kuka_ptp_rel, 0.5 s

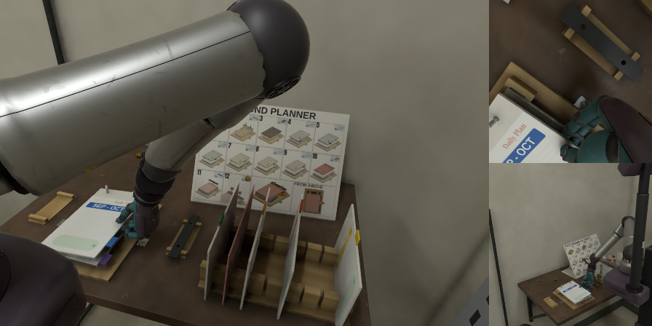R joints 50 76 44 108 121 -26 -58, 448 44 58, 7 86 -51, -6 -50 -86, 0, tips 14 41 123, 23 54 126, 6 54 126, -10 43 56, -22 42 51. Torso joints 879. Base. Camera -56 -287 592, 84 9 -53, 15 -99 7

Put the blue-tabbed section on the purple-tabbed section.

PTP_REL {A1 1.58, A2 -1.07, A3 -0.14, A4 1.31, A5 -0.63, A6 -0.45, A7 -0.21}
GRIP(3.1)
SET_thumb({thumb_x -1.5, thumb_y -25.4, thumb_z 9.3})
SET_index({index_x 1.9, index_y 13.9, index_z 4.4})
SET_middle({middle_x 0.5, middle_y 15.7, middle_z 6.7})
